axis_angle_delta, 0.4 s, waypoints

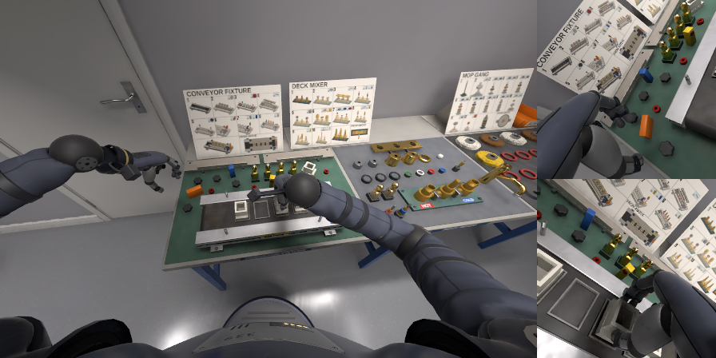R 453 -41 105, 1 1 -100, 99 14 1, 36, tips 15 21 124, 24 71 126, 6 72 125, -10 43 56, -22 41 51. L 476 311 172, 0 0 -100, -91 42 0, 46, tips 15 -16 124, 24 -77 125, 7 -77 125, -10 -41 66, -21 -39 59. Base. Head 0 50. Camera 127 0 601, 64 0 -77, 0 -100 0

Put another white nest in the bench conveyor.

right position: -0.1 0.0 -1.2; rotation: -0.03 -0.59 0.80 0.6; gripper: 2.1; thumb: 0.1 1.7 -0.4; index: -0.1 -0.9 -0.2; middle: 0.0 -0.8 -0.3; ring: 0.0 0.0 0.0; little: 0.1 -0.1 0.1
left position: 0.0 0.0 0.0; gripper: 4.6; thumb: 0.0 0.0 0.0; index: 0.0 0.0 0.0; middle: 0.0 0.0 0.0; ring: 0.0 0.0 0.0; little: 0.0 0.0 0.0
base: 0.0 0.0 0.0
